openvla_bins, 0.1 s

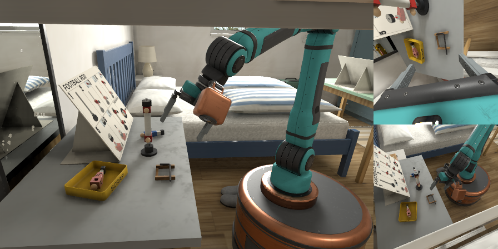R -13 8 672, -51 82 25, 85 45 25, 110. Camera 414, 2 -93 -37

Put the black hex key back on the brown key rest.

done
